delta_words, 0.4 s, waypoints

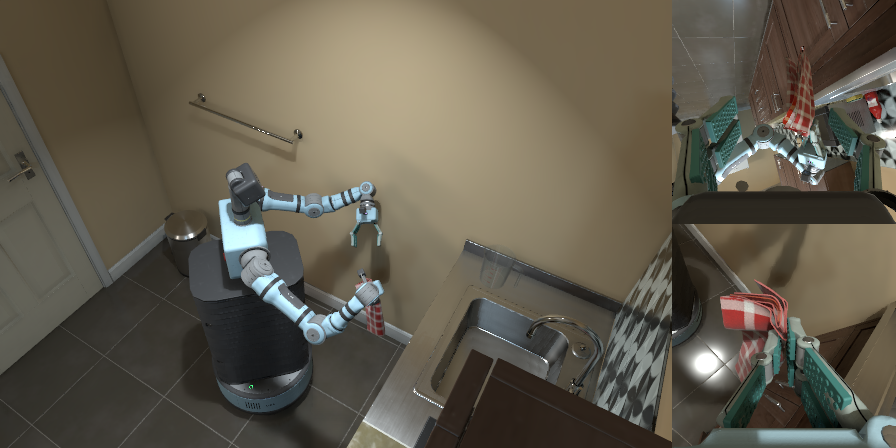R 147 1518 1161, 17 73 66, 89 -41 22, 5. L 131 1545 1410, -4 54 -84, 95 -26 -20, 92. Camera 2523, 0 71 70, 100 0 0

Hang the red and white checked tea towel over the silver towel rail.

R left 22 down 12 away 92 tipaway 14 cw 5 tipleft 21 close 1 L left 16 down 6 near 22 tipnear 17 ccw 10 tipleft 12 close 4
